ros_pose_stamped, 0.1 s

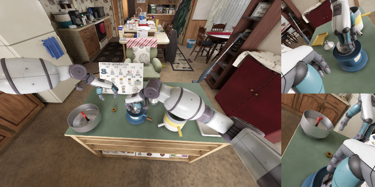R 573 53 915, 0 0 -100, 37 93 0, 23, tips 22 28 153, 22 88 155, 9 54 93. L 654 228 964, 0 0 -100, -38 92 0, 60, tips 21 -18 153, 30 -98 154, 6 -98 155. Base. Head 0 45. Camera 191 0 1458, 71 0 -71, 0 -100 0
right_pose: {position: {x: 0.5728, y: 0.0534, z: 0.9152}, orientation: {x: -0.191, y: -0.982, z: -0.001, w: 0.000}}
right_gripper: {position: 0.0227}
right_thumb: {thumb_x: 0.0216, thumb_y: 0.0280, thumb_z: 0.1531}
right_index: {index_x: 0.0223, index_y: 0.0878, index_z: 0.1547}
right_middle: {middle_x: 0.0086, middle_y: 0.0542, middle_z: 0.0931}
left_pose: {position: {x: 0.6541, y: 0.2281, z: 0.9635}, orientation: {x: -0.194, y: 0.981, z: -0.001, w: 0.000}}
left_gripper: {position: 0.0601}
left_thumb: {thumb_x: 0.0212, thumb_y: -0.0175, thumb_z: 0.1530}
left_index: {index_x: 0.0297, index_y: -0.0978, index_z: 0.1544}
left_middle: {middle_x: 0.0061, middle_y: -0.0982, middle_z: 0.1546}
base: {forward: 0.0000, left: 0.0000, turn_left: 0.000}
head: {pan: 0.002, tilt: 0.784}

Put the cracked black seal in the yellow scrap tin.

right_pose: {position: {x: 0.5725, y: 0.0530, z: 0.9152}, orientation: {x: -0.191, y: -0.982, z: -0.001, w: 0.000}}
right_gripper: {position: 0.0197}
right_thumb: {thumb_x: 0.0216, thumb_y: 0.0320, thumb_z: 0.1531}
right_index: {index_x: 0.0223, index_y: 0.0848, index_z: 0.1547}
right_middle: {middle_x: 0.0086, middle_y: 0.0542, middle_z: 0.0932}
left_pose: {position: {x: 0.6541, y: 0.2283, z: 0.9635}, orientation: {x: -0.194, y: 0.981, z: -0.001, w: 0.000}}
left_thumb: {thumb_x: 0.0212, thumb_y: -0.0177, thumb_z: 0.1530}
left_index: {index_x: 0.0297, index_y: -0.0979, index_z: 0.1544}
left_middle: {middle_x: 0.0062, middle_y: -0.0988, middle_z: 0.1545}
